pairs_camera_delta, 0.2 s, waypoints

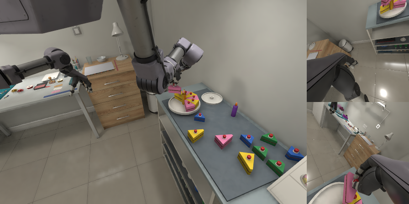R 125 -110 866, 8 78 62, -69 -41 60, 5, tips 15 37 124, 21 58 125, 5 56 125, -12 43 56, -28 40 51. L -409 -55 826, -9 94 34, -52 25 -82, 96, tips 15 12 123, 26 -105 124, 5 -106 125, -16 -106 122, -40 -102 103. Base. Camera 604, -11 -81 -58

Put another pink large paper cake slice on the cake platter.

R: position x=-1 y=+15 z=+36 rotation rx=+0.3 ry=+0.1 rz=-0.3 grip=-5 thumb thumb_x=+1 thumb_y=+11 thumb_z=-3 index index_x=+0 index_y=-6 index_z=-2 middle middle_x=+0 middle_y=-5 middle_z=-2 ring ring_x=+0 ring_y=-1 ring_z=+1 little little_x=+0 little_y=+0 little_z=+0 | L: position x=+0 y=+1 z=+0 rotation rx=+0.2 ry=+0.2 rz=-0.3 | base forward=+0 left=+0 turn_left=+0.0
